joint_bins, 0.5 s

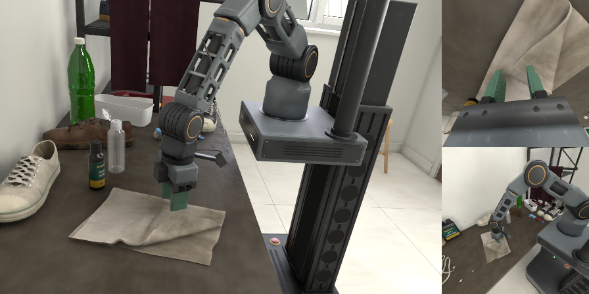R joints -47 51 93 -3 36 25, 400 354 51, 2 -2 -100, -40 92 -3, 41. Torso joints 507. Camera 427 1039 498, -16 -90 -41, -99 12 12

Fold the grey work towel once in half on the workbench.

124 145 116 118 126 140 111 128
